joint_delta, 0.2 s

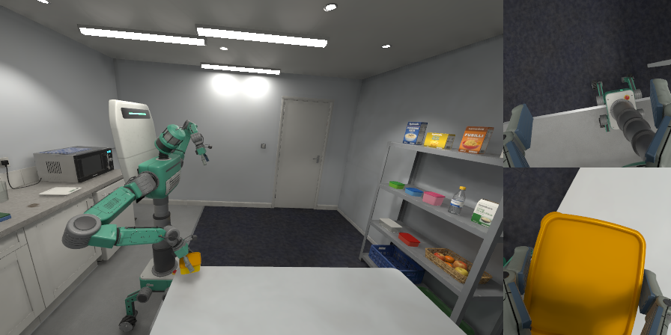R joints 118 101 31 132 -131 -46 30, 344 -451 107, 45 13 -88, 28 -96 0, 108. L joints 169 35 58 132 -50 -68 77, 309 168 516, 37 0 -93, 1 -100 0, 116. Torso joints 373. Base. Camera 579 -1310 880, 6 97 -25, 100 -5 6

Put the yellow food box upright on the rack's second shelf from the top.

R502495498498500501504491 L498500498498498500498500 B505501500
